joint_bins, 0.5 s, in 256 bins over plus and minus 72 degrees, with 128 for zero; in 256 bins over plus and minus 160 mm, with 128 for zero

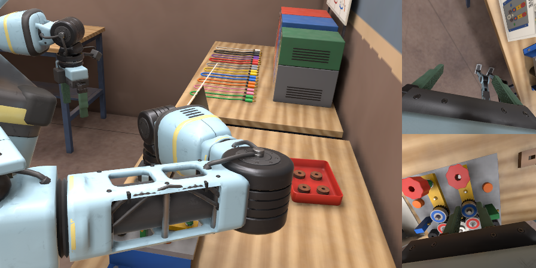R joints 109 22 -97 108 84 -83 135, 420 -46 110, 0 -1 -100, -75 -66 0, 35. L joints 115 75 -86 117 -87 95 -137, 412 381 208, 0 0 -100, 0 -100 0, 110. Torso joints 444. Base. Camera 29 -636 654, 58 68 -45, 78 -62 6

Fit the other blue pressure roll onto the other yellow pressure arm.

127 128 128 127 127 129 128 115 128 128 128 128 128 128 128 255 128 128 128 128
